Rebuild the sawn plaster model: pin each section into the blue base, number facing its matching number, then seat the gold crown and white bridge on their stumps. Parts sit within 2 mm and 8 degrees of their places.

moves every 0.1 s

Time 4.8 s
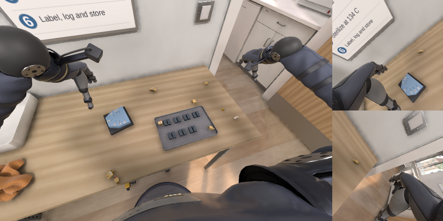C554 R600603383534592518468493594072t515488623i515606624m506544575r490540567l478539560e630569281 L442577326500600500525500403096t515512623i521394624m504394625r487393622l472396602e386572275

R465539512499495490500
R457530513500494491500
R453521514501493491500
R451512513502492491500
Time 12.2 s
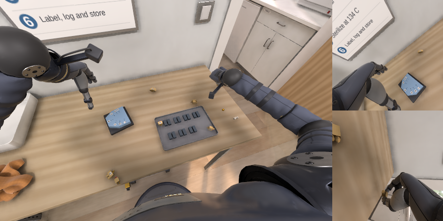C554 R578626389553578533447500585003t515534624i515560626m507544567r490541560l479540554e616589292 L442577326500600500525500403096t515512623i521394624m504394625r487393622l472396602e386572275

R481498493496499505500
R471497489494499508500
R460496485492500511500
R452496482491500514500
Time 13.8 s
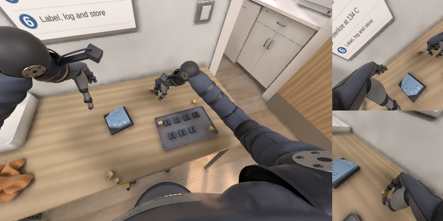C554 R491621359473594478441501581004t515534624i516560625m507544567r490541560l479540554e578609305 L442577326500600500525500403096t515512623i521394624m504394625r487393622l472396602e386572275

R450500482490499515500
R449498482490499515500
R449497483490500516500
R448498483490500516500
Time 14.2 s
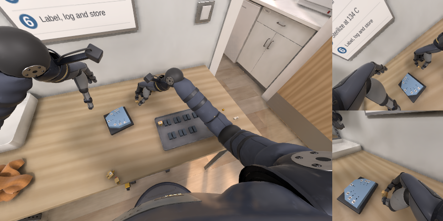C554 R470620352455582466440500580004t515534624i516560625m507544567r490541560l479540554e564614303 L442577326500600500525500403096t515512623i521394624m504394625r487393622l472396602e386572275

R451499483490499514500t501506499e476505496
R457501483491499513500e489498504
R468504487493500510500t502507498i501494499m500500499r499501499l500500499e498495507
R479507493496500507500t501508497i501492498m500500498r499501498e501496506
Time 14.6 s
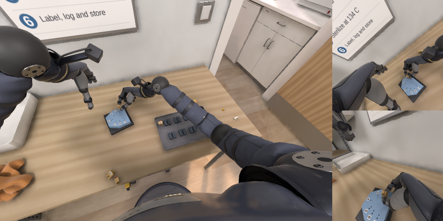C554 R449621344440566454439500579003t516535624i516561626m507544566r490541560l478541554e557614303 L442577326500600500525500403096t515512623i521394624m504394625r487393622l472396602e386572275

R489507497498500505500t501509497i501491497m500500497r500501498l500501498e502497503
R497506499t500507498i501491498r500501498
R500505500t500505499i500495499m500500499
R501504500i501495499m500500501l501500500
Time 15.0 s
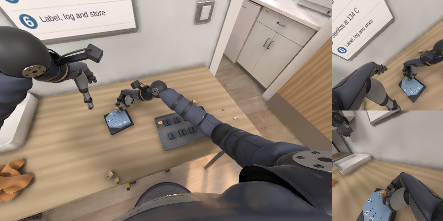C554 R447623343438563454439499579003t515534624i515560626m507544564r490543557l478541552e557614304 L442577326500600500525500403096t515512623i521394624m504394625r487393622l472396602e386572275

Rm500500502r500499501l501499501
hold
R500500500
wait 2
R500500501499501500500
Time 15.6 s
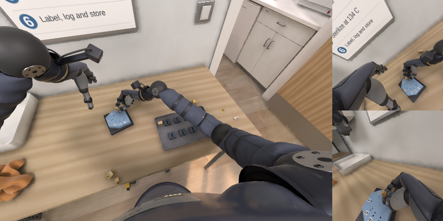C554 R447624343438564454439499579003t515534624i516560626m507544566r490541559l479540553e557614304 L442577326500600500525500403096t515512623i521394624m504394625r487393622l472396602e386572275

R500501501
R501502501500501500500
R501503500
R500502499
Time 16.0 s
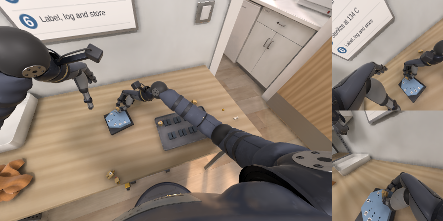C554 R448624344437563454440499580003t515534624i516560626m507544566r490541559l479540553e557614303 L442577326500600500525500403096t515512623i521394624m504394625r487393622l472396602e386572275

R500502499
hold
R500501500
hold
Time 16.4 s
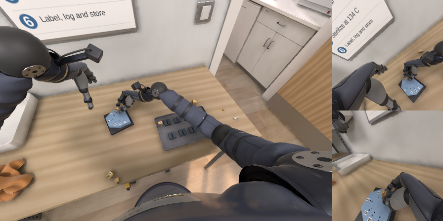C554 R447625344437563454440499580003t515534624i516560626m507544566r490541559l479540553e557615303 L442577326500600500525500403096t515512623i521394624m504394625r487393622l472396602e386572275

hold
R500502500
R500503500
R500503500
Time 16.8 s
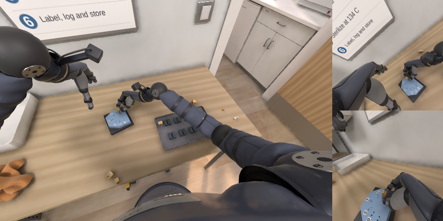C554 R447626344438563454440499580003t515534624i516561626m507544566r490541559l479540553e557615303 L442577326500600500525500403096t515512623i521394624m504394625r487393622l472396602e386572275

R500503500
R500502500
Ri500494498m500500501r500500501l500500501
Rt500507498i501493498
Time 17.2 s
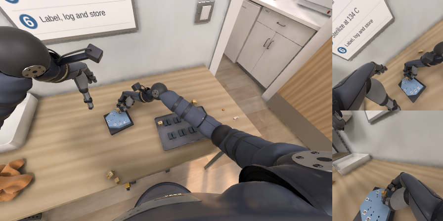C554 R447626344437563454440499580003t516534624i516560626m507544566r490541559l479540553e557615303 L442577326500600500525500403096t515512623i521394624m504394625r487393622l472396602e386572275

Ri501491497m500500499r500501499l500501499
Rt500509497i501490497m500501498r500501498
Rm500500497l500501498 Li499500500m500507500r500502500
Rm500501498r500501498 Li497500500m500533494r500520501l501508504
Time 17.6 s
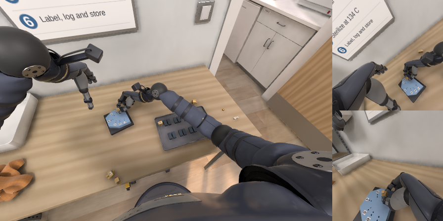C554 R447626344437563454440499580003t516535624i516560626m507545564r490542558l478542552e557615303 L442577326500600500525500403096t515512623i521394624m504398625r487395622l472396602e386572275

Rl500500499 Li495500500m501555473r501551487l503537506
Li495500500m502551457r502562458l507561486
Lm502528461r502542447l506554460
Lm501509478r502516462l505527456
